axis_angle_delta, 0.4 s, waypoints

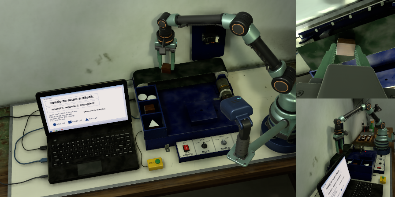R 506 57 94, 0 0 -100, -94 -35 0, 39. Camera -322 1237 1482, 42 -53 -74, -82 -58 -5

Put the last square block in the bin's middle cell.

position: -0.1 0.5 1.0; rotation: 0.00 -0.01 1.00 1.7; gripper: 2.7
